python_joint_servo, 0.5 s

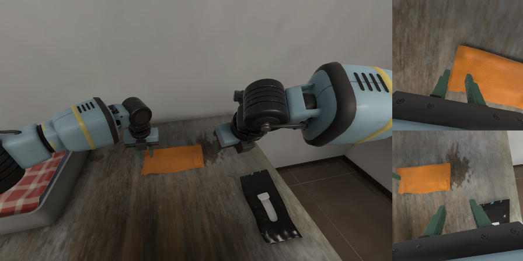R joints 135 34 -99 114 -103 73 -114, 530 -92 941, 41 13 -90, 30 -95 0, 50. L joints 113 29 -89 78 78 -88 60, 610 199 811, 5 9 -99, 20 -98 -8, 32. Torso joints 357. Base. Head 0 40. Camera 216 0 1267, 76 0 -64, 0 -100 0
right.servo_j([2.354, 0.593, -1.731, 1.997, -1.793, 1.271, -1.989])
right.gripper.move(0.050)
left.servo_j([1.967, 0.513, -1.559, 1.356, 1.364, -1.528, 1.056])
left.gripper.move(0.032)
torso.move(0.357)
base.move(0.000, 0.000, 0.000)
head.move(0.000, 0.700)

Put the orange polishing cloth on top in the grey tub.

left.servo_j([1.911, 0.501, -1.569, 1.327, 1.324, -1.477, 1.049])
head.move(0.002, 0.701)
